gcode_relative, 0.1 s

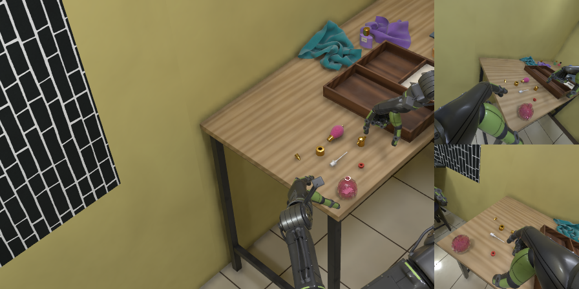R 481 -117 128, -4 31 -95, 99 15 0, 50, tips 15 2 124, 15 91 126, 6 43 74, -10 40 66, -21 40 60. L 463 153 123, -13 -78 -62, -99 16 0, 96, tips 15 10 124, 24 -103 125, 6 -104 126, -10 -40 66, -21 -40 59. Base. Camera -341 1044 1484, 59 -42 -69, -66 -74 -12

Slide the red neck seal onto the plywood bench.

T1 G91 G1 X-6.4 Y-5.3 Z9.0 A0.0 B0.0 C0.0 S60.0
T1 M100 (thumb) 0.1 -2.2 0.0
T1 M100 (index) 0.0 2.1 0.0
T2 G91 G1 X-5.1 Y11.0 Z8.0
T2 M100 (thumb) -0.2 1.1 -0.5
T2 M100 (index) 0.0 -1.0 -0.1
